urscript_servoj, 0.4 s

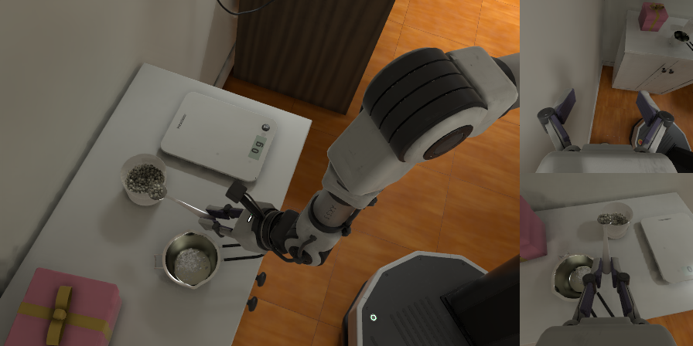R joints 107 0 101 -122 -49 -7, 607 -385 111, 46 -64 -61, -80 -59 1, 15. L joints 138 38 112 86 -22 28, 604 314 284, 59 -52 -62, -63 -77 4, 96. Torso joints 760. Camera 764 -58 963, -29 -39 -88, -90 43 10
servoj([1.8726, -0.0067, 1.7674, -2.1226, -0.8552, -0.1246]) # right
rq_move(216) # right
servoj([2.4144, 0.6609, 1.9489, 1.4983, -0.3780, 0.4842]) # left
rq_move(0) # left
set_torso([0.760])

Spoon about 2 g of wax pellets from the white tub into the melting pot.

servoj([1.8775, -0.1271, 1.9592, -2.3926, -0.9506, 0.0937]) # right
rq_move(254) # right
servoj([2.4130, 0.6600, 1.9474, 1.4976, -0.3794, 0.4855]) # left
